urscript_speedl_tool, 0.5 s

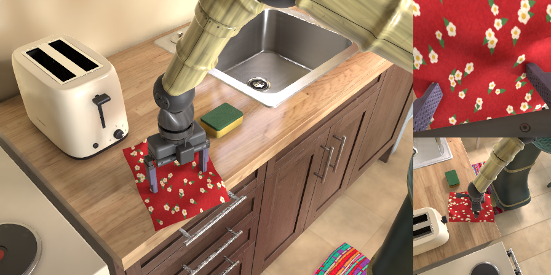R -56 662 624, 0 100 1, 86 0 51, 110. Camera 1585, 0 66 75, 100 -1 0

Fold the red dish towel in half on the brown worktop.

speedl(in_tool([0.005, -0.007, -0.001, 0.00, 0.00, -0.51]), a=5)
rq_move(1)
